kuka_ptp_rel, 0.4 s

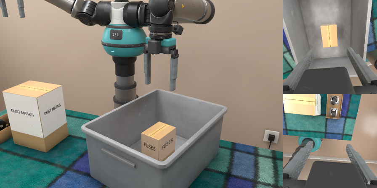R joints 137 54 -109 85 -64 112 -148, 380 -291 1207, 0 0 -100, 0 -100 0, 80. L joints 100 58 -93 77 94 -97 4, 456 347 1026, 0 0 -100, -27 -96 0, 80. Torso joints 244. Camera 1144 579 1284, -85 -36 -38, -39 92 -1

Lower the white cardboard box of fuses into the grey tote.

L: PTP_REL {A1 1.44, A2 -0.45, A3 0.87, A4 -0.85, A5 0.25, A6 -2.23, A7 -0.27}
